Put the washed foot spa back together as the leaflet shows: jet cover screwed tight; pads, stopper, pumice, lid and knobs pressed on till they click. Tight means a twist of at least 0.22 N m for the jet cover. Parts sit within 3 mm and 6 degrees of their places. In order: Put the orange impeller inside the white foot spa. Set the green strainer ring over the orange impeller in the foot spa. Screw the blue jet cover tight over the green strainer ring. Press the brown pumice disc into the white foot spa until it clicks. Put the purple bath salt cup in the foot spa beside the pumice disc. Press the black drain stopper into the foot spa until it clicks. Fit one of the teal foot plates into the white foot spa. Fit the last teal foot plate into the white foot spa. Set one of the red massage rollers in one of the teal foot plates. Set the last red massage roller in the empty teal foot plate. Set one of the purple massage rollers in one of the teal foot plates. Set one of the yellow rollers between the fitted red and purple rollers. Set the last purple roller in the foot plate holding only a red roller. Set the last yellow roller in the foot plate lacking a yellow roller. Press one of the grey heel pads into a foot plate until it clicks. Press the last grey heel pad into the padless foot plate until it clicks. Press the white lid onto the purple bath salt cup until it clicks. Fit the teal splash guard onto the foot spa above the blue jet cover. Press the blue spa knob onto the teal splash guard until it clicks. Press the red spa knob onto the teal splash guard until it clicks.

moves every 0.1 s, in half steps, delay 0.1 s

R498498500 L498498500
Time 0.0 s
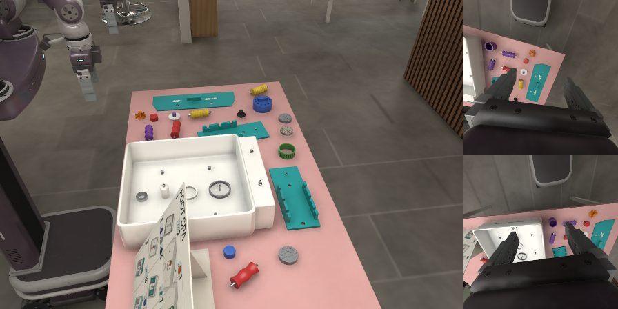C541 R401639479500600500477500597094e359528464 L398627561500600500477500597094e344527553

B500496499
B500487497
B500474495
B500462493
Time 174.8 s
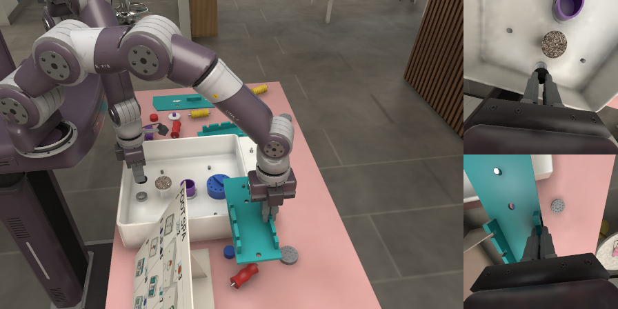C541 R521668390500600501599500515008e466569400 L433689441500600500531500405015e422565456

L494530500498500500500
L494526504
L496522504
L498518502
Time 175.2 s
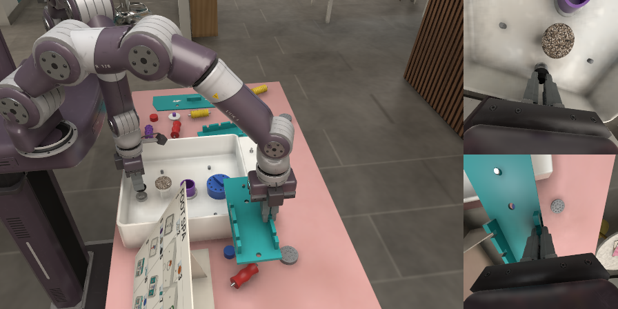C541 R521668390500600501599500515008e466569400 L432697441500600500531500405015e423572452

L498512500
L498508502
hold
hold
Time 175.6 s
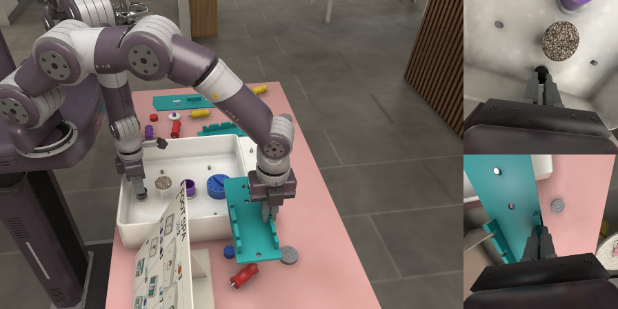C541 R521668390500600501599500515008e466569400 L432700441500600500531500405015e423574452

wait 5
L498500502
L498502500
hold
L496500498
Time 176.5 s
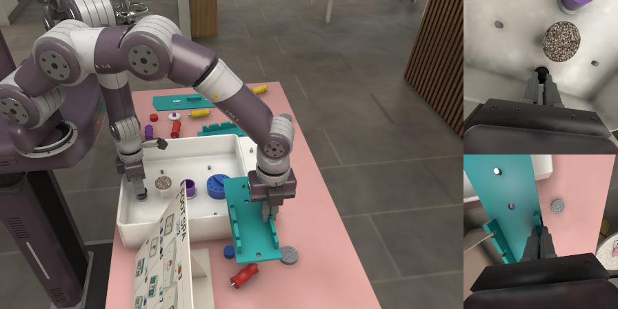C541 R521668390500600501599500515008e466569400 L432700441500600500531500405015e424574452

hold
L496500500
L498500502
hold
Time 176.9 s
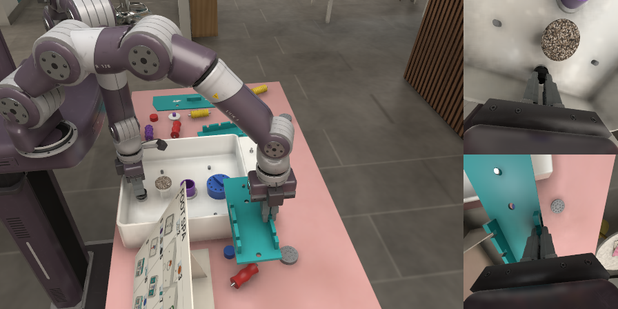C541 R521668390500600501599500515008e466569400 L432701440500600500531500405015e423575451

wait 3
L498500502
hold
L498500502
hold
L498500502
L498502500
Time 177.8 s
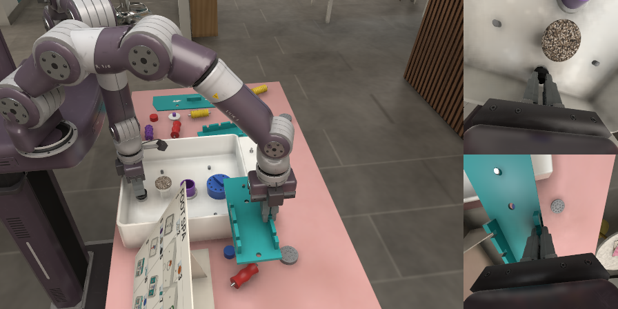C541 R521668390500600501599500515008e466569400 L432701441500600500531500405015e424575451

hold
L498500500
L498500502
L498502502
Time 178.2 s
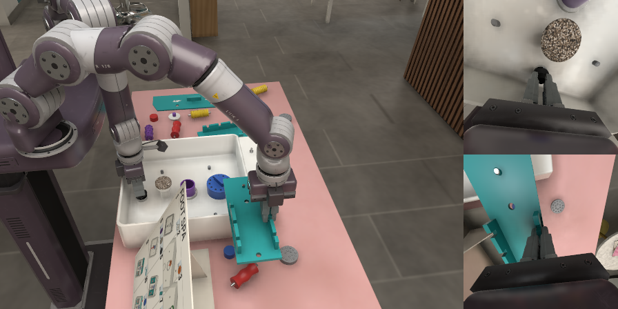C541 R521668390500600501599500515008e466569400 L432702440500600500531500405015e424576451

L498502502
L498502502
L498504502
hold
L498498502
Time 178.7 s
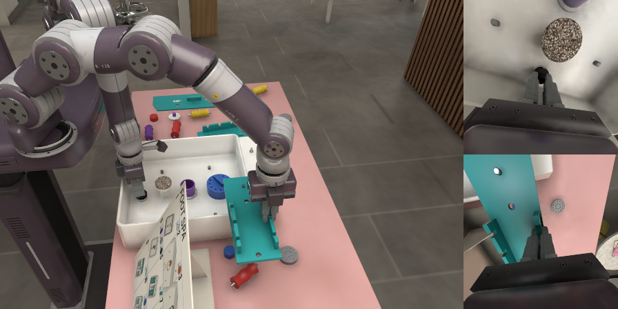C541 R521668390500600501599500515008e466569400 L432702440500600500531500405015e424576451

hold
hold
hold
hold
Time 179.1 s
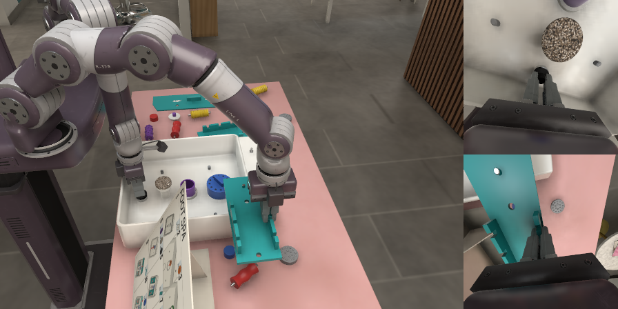C541 R521668390500600501599500515008e466569400 L431702440500600500531500405015e424576451

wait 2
L498500502
hold
L498502504
hold
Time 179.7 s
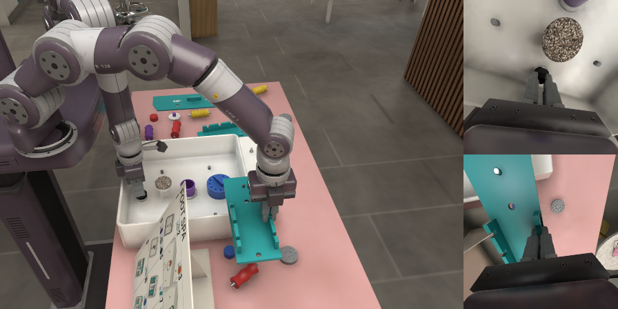C541 R521668390500600501599500515008e466569400 L431702440500600500531500405015e424576451

L498500502
L498502502
hold
hold
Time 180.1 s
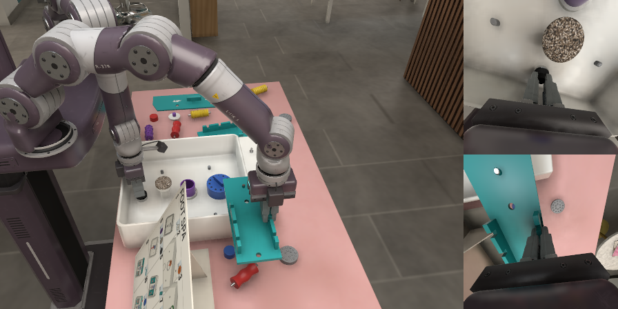C541 R521668390500600501599500515008e466569400 L431703441500600500531500405015e424577451

L498500502
L498502502
hold
L498500502
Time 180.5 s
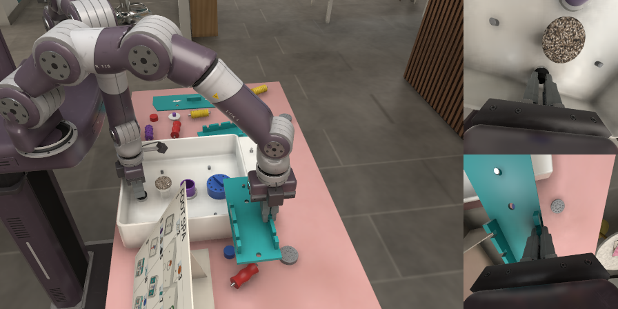C541 R521668390500600501599500515008e466569400 L431703441500600500531500405015e424577451

hold
L498500502
L498502500
hold
L500502502
hold
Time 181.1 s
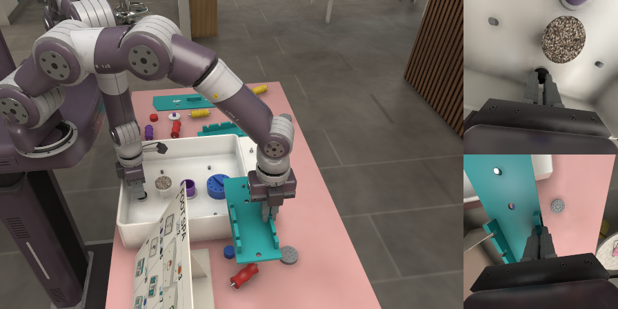C541 R521668390500600501599500515008e466569400 L431704440500600500531500405015e424578450

L500504502
hold
hold
hold
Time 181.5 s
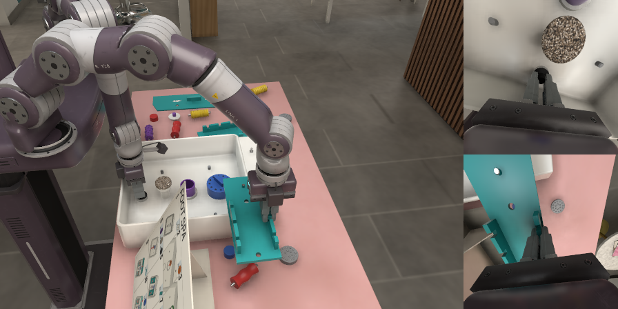C541 R521668390500600501599500515008e466569400 L431704440500600500531500405015e424578450

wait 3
L498502502
L498500502
L498498502
L496496502
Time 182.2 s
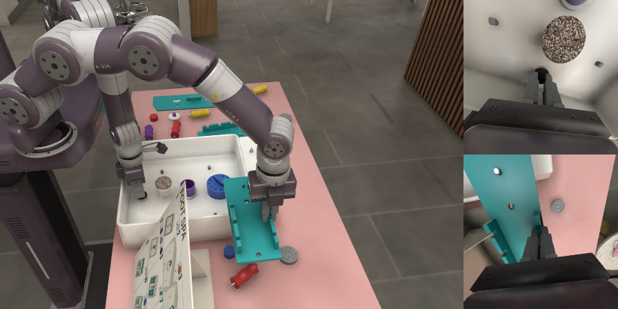C541 R521668390500600501599500515008e466569400 L431704440500600500531500405015e424578450

hold
hold
hold
hold
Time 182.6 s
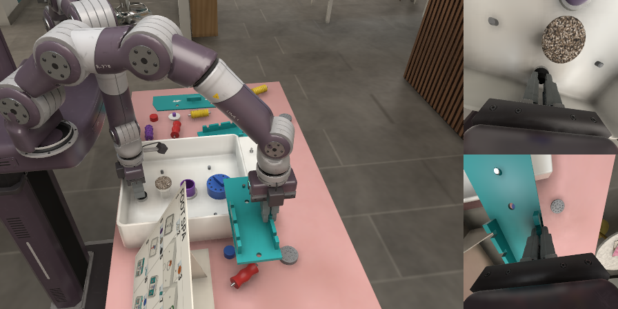C541 R521668390500600501599500515008e466569400 L431704440500600500531500405015e424577450

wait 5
L498498502
hold
hold
hold
